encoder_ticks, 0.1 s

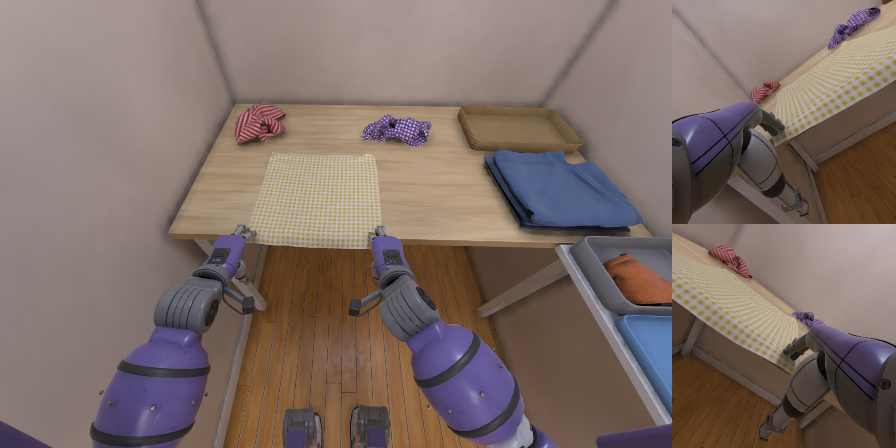R joints 13 20 -32 121 -28 -56 46, 427 -97 793, 36 0 -93, 93 0 36, 96, tips 15 -11 123, 24 105 125, 7 105 125, -10 40 66. L joints 3 13 -1 123 2 -43 11, 430 216 793, 36 1 -93, -93 0 -36, 96, tips 15 11 123, 23 -105 124, 7 -105 125, -10 -40 66. Torso joints 444. Base. Head 0 54. Camera 154 0 1318, 58 0 -81, 0 -100 0
2201,2272,1689,3427,1730,1415,2570,96,15,-11,123,24,105,125,7,105,125,-10,40,66,2082,2191,2041,3442,2070,1563,2173,96,15,11,123,23,-105,124,7,-105,125,-10,-40,66,444,0,0,2048,2048,2667

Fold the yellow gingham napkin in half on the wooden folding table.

2202,2272,1688,3426,1733,1414,2569,96,15,-11,123,24,105,125,7,104,126,-10,40,65,2095,2193,2040,3448,2073,1544,2173,96,15,10,123,23,-104,125,7,-105,125,-10,-40,65,444,0,0,2048,2048,2667
